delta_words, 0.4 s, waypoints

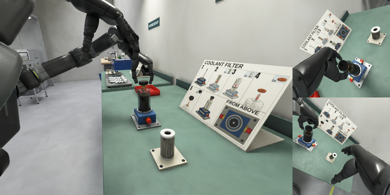R -90 14 370, 0 100 0, 96 0 29, 96, tips 15 -12 123, 21 106 124, 4 106 125, -13 107 122, -28 104 102. L -17 134 630, -1 100 0, -97 -1 23, 31, tips 15 -15 124, 15 -78 126, 6 -44 74, -10 -40 66, -22 -39 60. Camera 1183, -1 32 95, 100 3 0

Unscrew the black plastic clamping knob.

R right 0 L right 1 cw 18 close 1t500499500i500500500m500500500r500500499l500500500
